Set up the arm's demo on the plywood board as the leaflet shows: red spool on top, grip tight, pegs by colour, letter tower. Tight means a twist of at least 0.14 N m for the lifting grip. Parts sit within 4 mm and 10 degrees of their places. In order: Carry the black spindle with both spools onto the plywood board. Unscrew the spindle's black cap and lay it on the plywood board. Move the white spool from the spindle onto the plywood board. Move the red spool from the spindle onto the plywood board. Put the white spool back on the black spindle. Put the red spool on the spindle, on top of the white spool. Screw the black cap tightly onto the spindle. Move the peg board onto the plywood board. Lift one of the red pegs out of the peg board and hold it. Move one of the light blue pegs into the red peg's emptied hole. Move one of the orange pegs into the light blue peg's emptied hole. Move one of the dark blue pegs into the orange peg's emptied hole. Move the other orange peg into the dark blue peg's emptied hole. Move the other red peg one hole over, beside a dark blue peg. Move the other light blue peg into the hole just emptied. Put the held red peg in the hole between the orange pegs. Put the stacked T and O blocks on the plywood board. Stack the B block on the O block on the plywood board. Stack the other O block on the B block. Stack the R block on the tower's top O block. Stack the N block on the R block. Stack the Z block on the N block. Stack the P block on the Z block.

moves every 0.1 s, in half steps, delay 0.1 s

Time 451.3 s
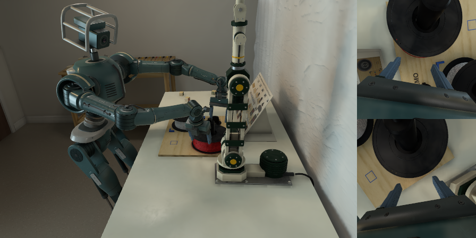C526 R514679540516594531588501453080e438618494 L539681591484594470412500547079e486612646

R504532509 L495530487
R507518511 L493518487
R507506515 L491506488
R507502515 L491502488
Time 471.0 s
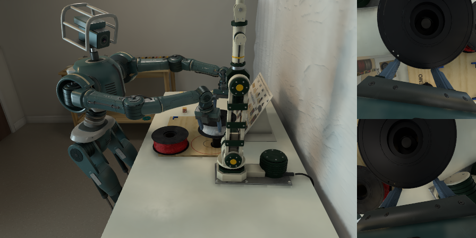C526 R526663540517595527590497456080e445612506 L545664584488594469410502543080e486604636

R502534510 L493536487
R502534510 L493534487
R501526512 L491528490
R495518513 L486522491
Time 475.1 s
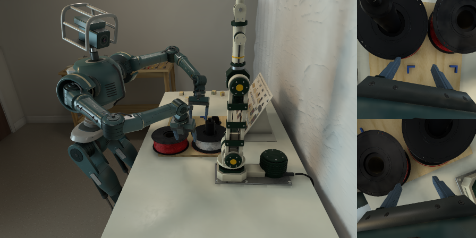C526 R490673539510594533596499472080e424619478 L505675596492594467404501528079e479594676

R416500499500478500500 L371502509498478502500
R424502499500478502500 L379502507501480504500e480498537
R438506500500482502500 L403506506500484502500e487510525
R461514501500490502500 L439514504500490502500e496514509
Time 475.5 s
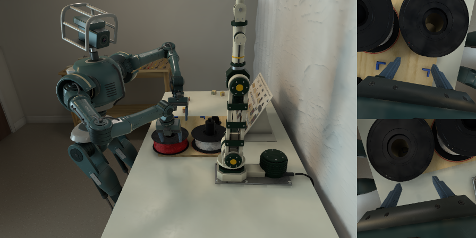C526 R473673539505594534599499488080e415619471 L478676597497594466401501512079e474592684

R482516500500496502500 L469518501500494502500
R494512499
L496502499
R500500500
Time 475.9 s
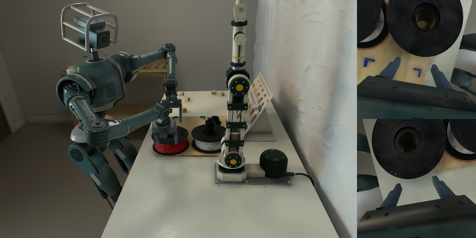C526 R471675539504594534599500489080e413620471 L476677597497594466401500511079e474594684

L500500500
R500508500 L502506498
R500524502500498500500 L500518490
R499534504 L498528484
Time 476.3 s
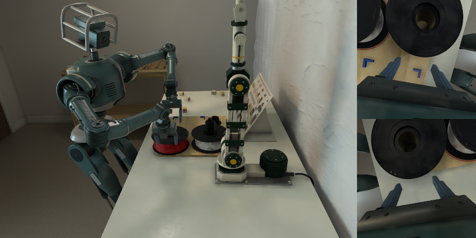C526 R471679539504594535599500490080e413621471 L475680596496594466401500511079e475595683

R499534506 L501532485
R501528512 L499526488
R504514516 L497512486
R502504516 L498504484
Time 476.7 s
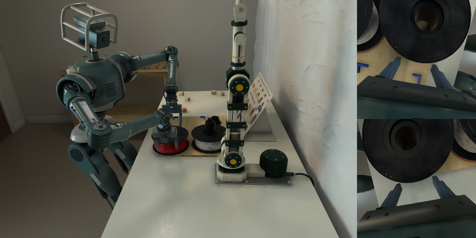C526 R471684542504594534599500489080e415624473 L475684593496594466401500511079e478597678

R502502516 L498502482
R501502514 L499502486
hold
hold
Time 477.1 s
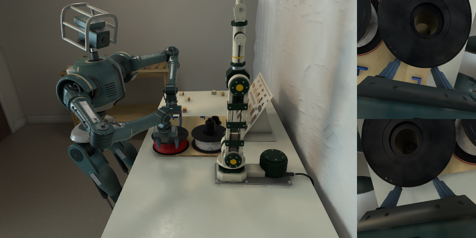C526 R471684543503594534599500490080e416625474 L475685591497594467401500510080e479598676

R500486510 L498486492
R500472510 L498472492
R502448510502500498500 L500450492e494472508
R502434510 L498434492e490464510
R504424509 L500424492e487464515
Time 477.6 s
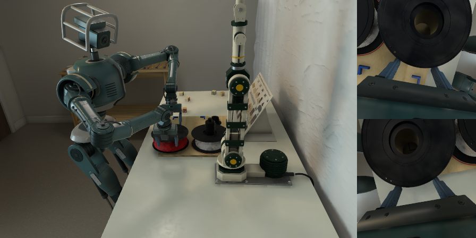C526 R471677543503594533599500490080e416621473 L475678592496595468401500511080e477593678

R508418508 L506418490e487466513
R516416509503506497500 L520416489496506499500e487468513
R525420509504512499500 L537420490496512499500
R535422510504514499500 L553424490498516498500
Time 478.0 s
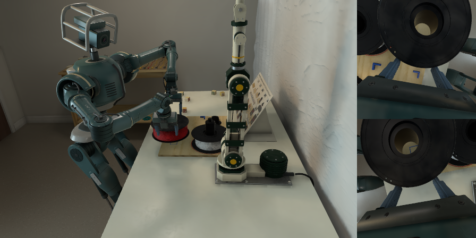C526 R474660543505594533599500486080e419614473 L480660591495594467401500514080e475587681

R543426511502516500500 L563426488498518498500
R547430510502518498500 L571430486496518499500
R552436511503520497500 L573438486496518499500
R558450511504518499500e533468527 L575454487496516499500
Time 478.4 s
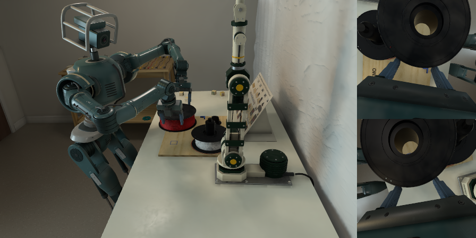C526 R484646543509594532596500473080e425607477 L496647590490594469404499527080e476585678

R562466511504514499500 L577468487496514499500
R566480510503514497500 L579482486496514499500e517500459
R565488508503514497500 L576490485497514497500
R567490507503514497500 L576494485497512497500
